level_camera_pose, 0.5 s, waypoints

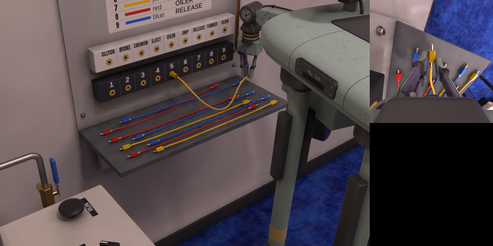R 240 775 1609, 1 100 4, 84 1 -54, 14. Base. Camera 1637, 0 53 85, 100 1 0
R560694652501600504584501446014 B500500500

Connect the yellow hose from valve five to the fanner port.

R552670639499600506600501500000
